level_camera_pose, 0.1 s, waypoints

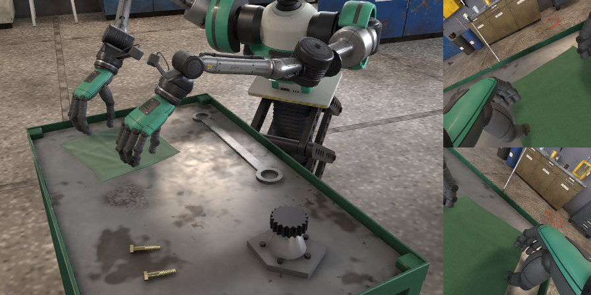R -308 489 1012, 8 99 -14, -72 -4 -70, 47, tips 14 15 125, 21 77 125, 4 78 125, -13 78 121, -28 80 110. L -184 489 876, -11 99 8, 76 3 65, 47, tips 15 -16 125, 21 -78 125, 4 -77 125, -12 -78 122, -27 -80 110. Camera 1357, 0 48 88, 100 1 0
R423622503508599486428496430047t500500500i500500500m500500500r500500500l500500500 L454622469489599508576503565047t500500500i500500500m500500500r500500500l500500500

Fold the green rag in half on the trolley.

R423625503508599486428496431047i500500501m500499501r500501501 L454625469488599508576503565047l500501499
